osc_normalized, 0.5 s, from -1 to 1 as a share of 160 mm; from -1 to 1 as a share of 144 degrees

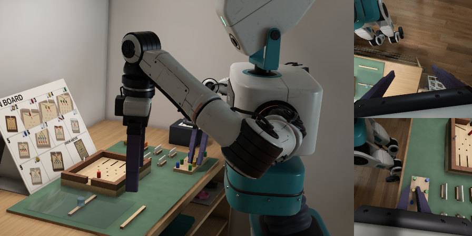R 209 -417 42, 13 36 -92, 94 -35 0, 20. L 359 361 289, 0 0 -100, 0 100 0, 128. Base. Camera 280 1494 733, 0 -96 -27, -100 -2 7

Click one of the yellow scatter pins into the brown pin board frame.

[-0.003, 0.000, 0.021, 0.000, 0.000, 0.000, 0.99, 0.000, 0.000, 0.000, 0.000, 0.000, 0.000, -1.00, 0.000, 0.000, 0.000]
